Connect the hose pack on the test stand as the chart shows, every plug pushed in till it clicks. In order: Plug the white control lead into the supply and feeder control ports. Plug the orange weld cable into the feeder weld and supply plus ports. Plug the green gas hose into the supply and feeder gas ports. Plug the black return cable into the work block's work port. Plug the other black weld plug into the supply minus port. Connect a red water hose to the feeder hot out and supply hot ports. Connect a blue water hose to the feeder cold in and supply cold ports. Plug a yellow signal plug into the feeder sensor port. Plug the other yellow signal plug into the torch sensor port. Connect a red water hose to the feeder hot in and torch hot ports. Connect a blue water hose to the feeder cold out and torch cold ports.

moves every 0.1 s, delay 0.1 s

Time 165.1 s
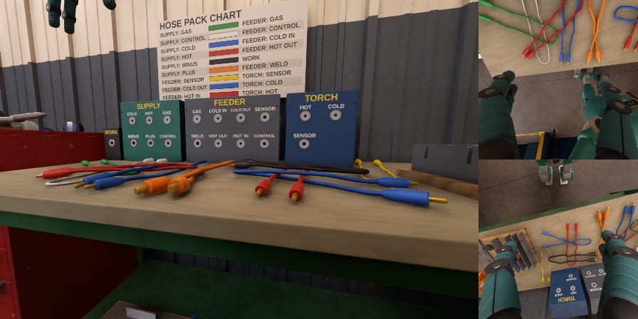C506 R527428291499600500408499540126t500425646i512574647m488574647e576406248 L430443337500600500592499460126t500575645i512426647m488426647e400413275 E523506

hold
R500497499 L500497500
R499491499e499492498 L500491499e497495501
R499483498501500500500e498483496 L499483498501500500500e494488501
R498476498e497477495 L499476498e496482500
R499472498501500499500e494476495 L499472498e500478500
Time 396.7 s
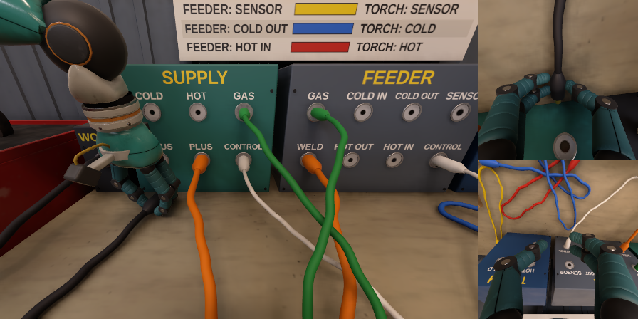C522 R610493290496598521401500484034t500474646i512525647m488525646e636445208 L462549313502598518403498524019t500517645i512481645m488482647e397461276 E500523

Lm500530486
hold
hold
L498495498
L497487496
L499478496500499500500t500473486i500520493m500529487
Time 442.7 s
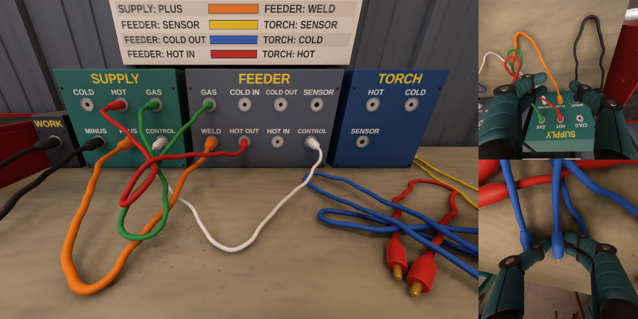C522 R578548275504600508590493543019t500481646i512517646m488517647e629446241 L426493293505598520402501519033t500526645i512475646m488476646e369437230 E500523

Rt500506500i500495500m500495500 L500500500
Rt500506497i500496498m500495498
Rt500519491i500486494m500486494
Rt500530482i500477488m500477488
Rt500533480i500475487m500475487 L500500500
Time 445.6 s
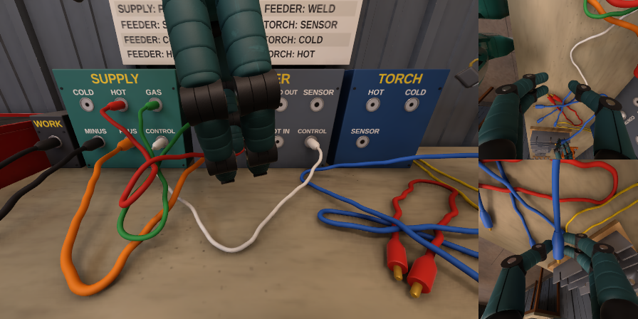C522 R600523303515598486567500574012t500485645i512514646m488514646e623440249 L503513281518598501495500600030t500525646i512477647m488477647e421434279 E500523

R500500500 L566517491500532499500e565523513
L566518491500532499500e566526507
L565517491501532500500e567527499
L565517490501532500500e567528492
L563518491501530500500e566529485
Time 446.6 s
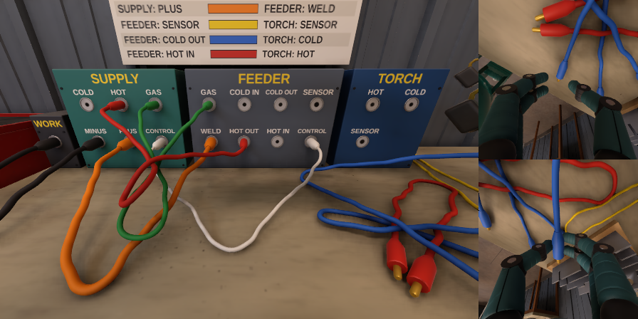C522 R600523303516598486567500574012t500485645i512514646m488514646e622440249 L566534270510598485582500557030t500525646i512477647m488477647e486462275 E500523

hold
hold
L499500501
hold
hold
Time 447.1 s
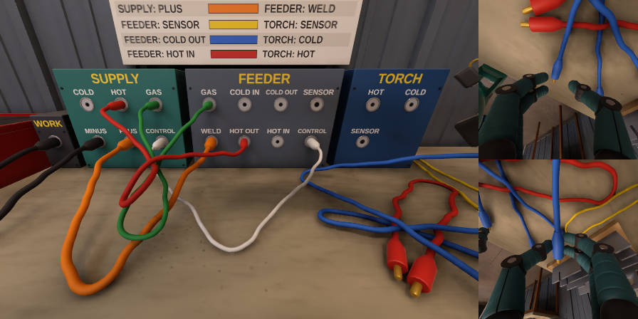C522 R600523303516598486567500574012t500485645i512514646m488514646e623440249 L568536270510598486583499556030t500525646i512477647m488477647e489464274 E500523

Rt500531482i500474487m500474487 L500503499503503504500
L500507498505506507500
L501511497508509510500
L501513497510511511500
L500517497509509509500
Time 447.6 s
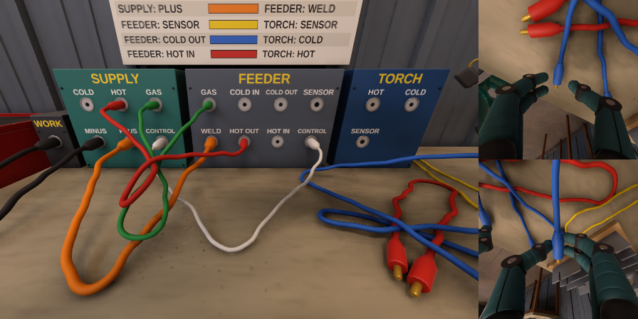C522 R600523303516598486567500574011t500485645i512514646m488514646e623440249 L568540270498600494588504547030t500525646i512477647m488477647e494464269 E500523

L500519499505505505500
L499518500502503502500
L500515500t500495500i500505500m500505500
L500509501i500506500m500506500
L500503500t500495500
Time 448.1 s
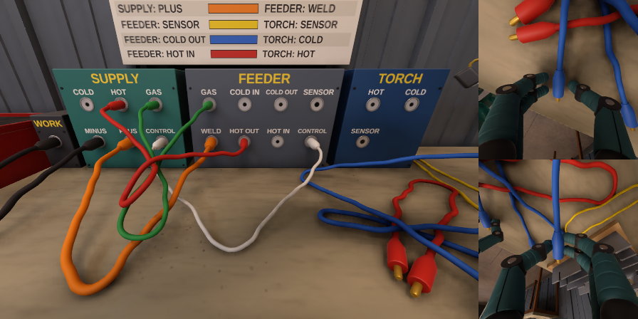C522 R600523303516598486567500574011t500485645i512514646m488514646e623440249 L568548270492600501591507541027t500522645i512479647m488479647e501469263 E500523

Lt500495500i500506500m500506500
Lt500495500i500506500m500506500
Lt500495500i500506500m500506500
Lt500499500i500506500m500501500
Lt500487495i500510496m500510496
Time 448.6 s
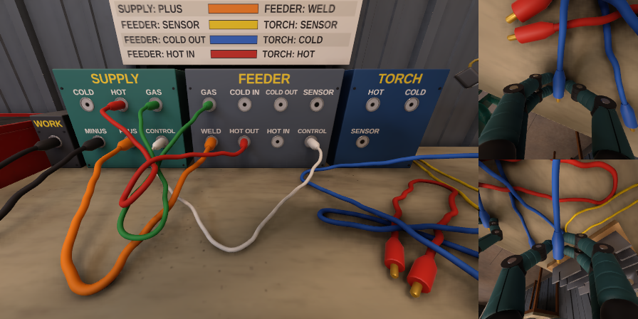C522 R600523303516598486567500574011t500485645i512514646m488514646e623440249 L568548270492600502591507541016t500518646i512486648m488485648e501470263 E500523

Lt500475488i500518491m500519491
Lt500466480i500525486m500526486
hold
Li500525487m500526487
hold
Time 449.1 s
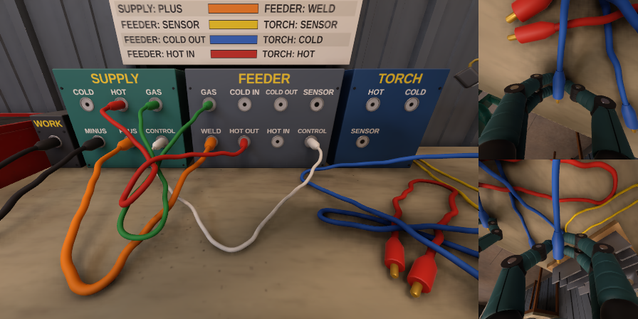C522 R600523303516598486567500574011t500485645i512514646m488514646e623440249 L567549270492600501591507541011t500515644i512487646m488487646e501470263 E500523

Lt500469482
hold
L500498500
L499490502496499498500
R500499500 L498480505491499496500e488490512
R500496500 L496470507488499494500e483487516
R500490500 L497462506487499494500e482487515
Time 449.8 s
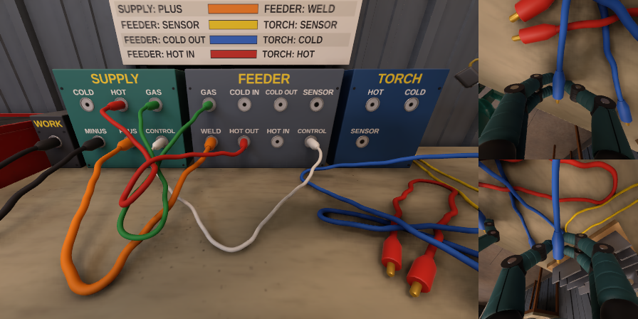C522 R600523303515598486567500574011t500485645i512514646m488514646e622440249 L567544270494600495591507541011t500515644i512487646m488487646e498468266 E500523

R500479500 L497455504490499495500e485483512
R500470500499500499500 L499451502494500496500e489478508
R500461500 L500447501497500497500e492473503
R499459500499501499500 L499447500498500498500e494473500
R500457501499501499500 L499446500499500498500e495473498
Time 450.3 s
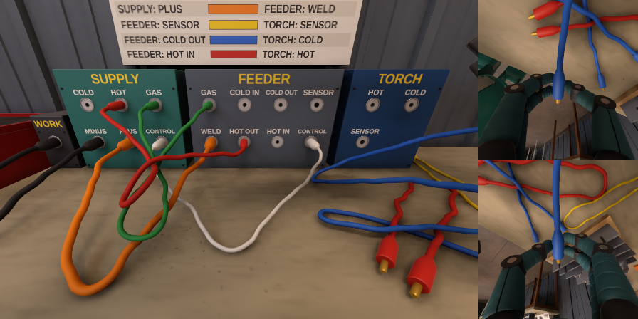C522 R600510303516598486567500574011t500485645i512514646m488514646e622436246 L566520272503598480591505541011t500515644i512487646m488487646e491457271 E500523

R500458500498500499500 L500447500499500498500e497474496
R500458500 L500447500498500498500e498475493
R499459500499500498500t500530483 L499447500498500498500e499476492
R497458501499499498500 L496446501499499497500e497474493
R494461502499497499500 L491451503499497498500
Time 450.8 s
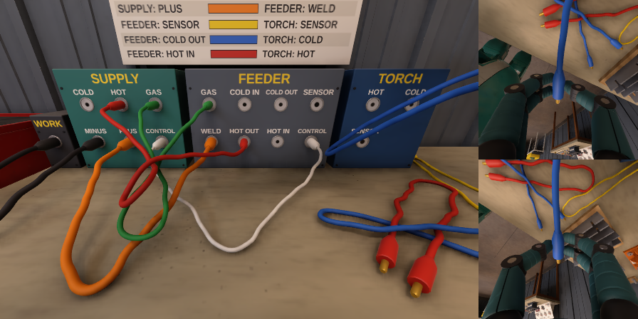C522 R600487303518597484567500574012t500485645i512514646m488514646e620430244 L566491272508597478591502541011t500515644i512487646m488487646e489443269 E500523

R486468505500494500500 L477460509500492499500
R477479507500490500500 L463474515500488499500
R471487510500486500500e483489512 L453485519500484499500e445488525
R469492510500483500500 L450492520500481500500e442489520
R469496509500481500500 L449495519500478501500e442491515
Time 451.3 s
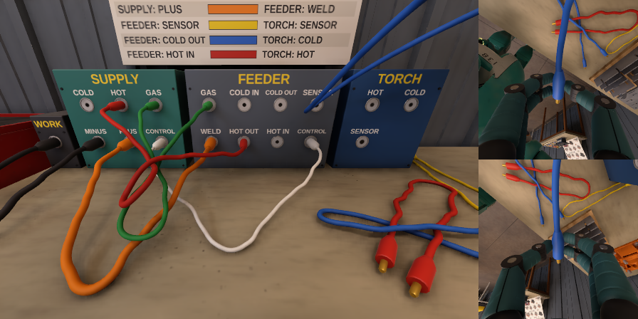C522 R591472306521597486555500583012t500485645i512514646m488513646e613424249 L552472278514597480583500556011t500515644i512487646m488487646e472433275 E500523

R470498509500479501500 L450497519500475501500i500526486e442494511
R470499510500477501500 L450498520500473501500e443495506
R470498510500475500500 L450498520500471501500e445493500
R469498510500474500500 L450498520500470500500e446493495
R469499509500474501500 L450499519500470500500e447494491
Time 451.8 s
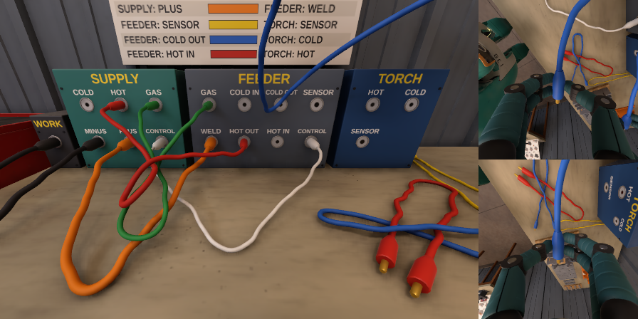C522 R575471311524597496518500598012t500485645i512514646m488513646e605421255 L525471289521597489548500588011t500515644i512487646m488487646e441429280 E500523

R470500509500474501500 L450499519500469501500e451495488
R471501509500473501500 L451501519499468501500e456496486
R471500510500473501500 L452500519500469500500e459496484
R471499509500473500500 L452499519500469500500e463497483
R471501509500473500500 L451500519500468501500e466498482
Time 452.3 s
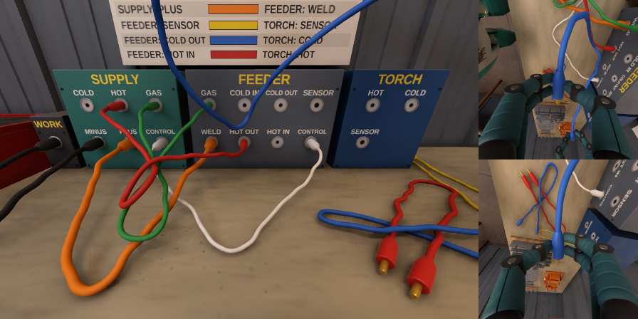C522 R558470317522597508468500595012t500485645i512514646m488513646e598420261 L498471300524597502491500600011t500515644i512487646m488487646e415427273 E500523

R470498509500473501500 L451498519500468501500e469497480
R471501509500473501500 L452501518499469501500e473499482
R471501510500473501500 L452501519500469501500e476499482
R471502510500473501500 L452502519500469501500
R471502510500473500500 L451501519500469501500
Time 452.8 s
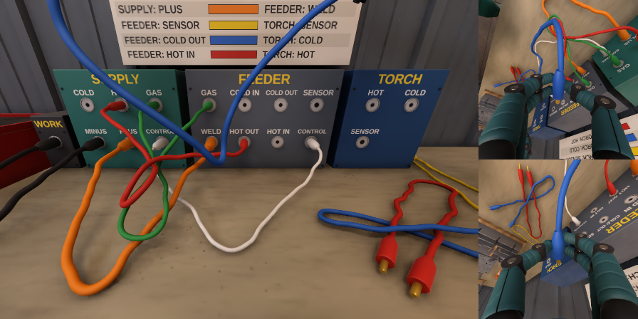C522 R542471323516597517426500567012t500485645i512514646m488513646e591421266 L472471310519597514437501578011t500515644i512487646m488487646e398426264 E500523

R471506510499474500500 L451506520499470501500
R471509510499476501500 L452509520499472501500
R472512510499478501500e485508511 L452513520499474501500e486505491
R472516509499479501500e484509511 L454517519499476501500e487506493
R473521509498482501500e483512513 L456521517498480501500t500470483e490508495
